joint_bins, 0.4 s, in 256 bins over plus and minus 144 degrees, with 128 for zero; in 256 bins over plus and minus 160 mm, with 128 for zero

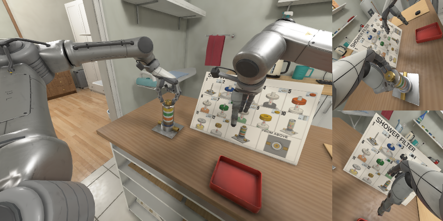R joints 106 31 -63 83 -109 95 -108, 608 87 1044, 0 0 -100, 100 0 0, 104, tips 9 -10 133, 25 112 135, 7 113 135, -11 113 131. L joints 118 94 -101 108 127 -59 -21, 578 365 1045, 0 1 -100, -61 79 1, 38, tips 14 -24 134, 26 -77 135, 7 -78 136, -11 -43 71. Torso joints 555. Head 35 28. Camera 129 56 1282, 72 51 -47, 58 -81 0

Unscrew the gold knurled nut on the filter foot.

128 128 128 128 128 128 128 255 128 128 128 128 128 128 128 128 128 128 128 128 121 117 134 110 143 104 87 92 128 128 128 128 128 128 128 128 128 128 128 128 129 128 128
